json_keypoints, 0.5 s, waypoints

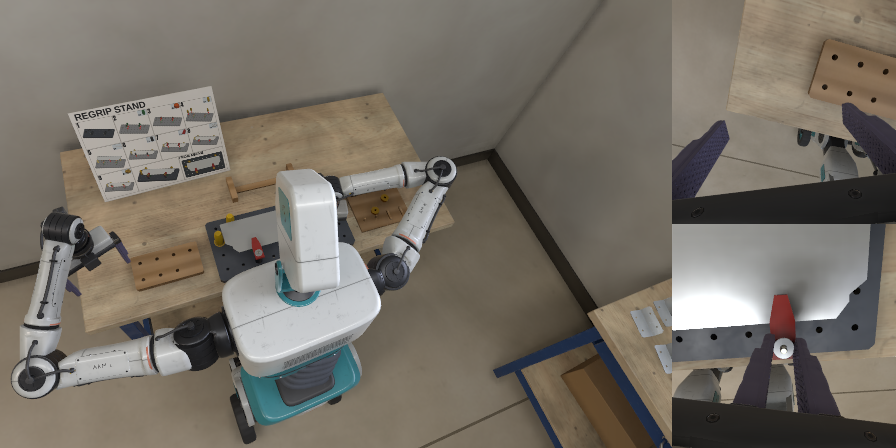R 316 -196 70, 0 0 -100, -26 -97 0, 22. L 354 422 169, 1 0 -100, 35 -94 0, 128. Base. Camera -234 197 1328, 39 -32 -87, -40 -90 15
{"right": {"points": [315.8, -195.3, 189.9, 321.0, -175.4, 69.9, 310.2, -215.7, 70.0]}, "left": {"points": [353.0, 422.3, 288.8, 379.8, 352.8, 169.2, 327.6, 491.2, 168.5]}, "base": [0.0, 0.0, 0.000]}

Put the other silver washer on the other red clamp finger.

{"right": {"points": [315.5, -194.8, 188.5, 322.6, -168.1, 68.5, 308.2, -221.9, 68.6]}}
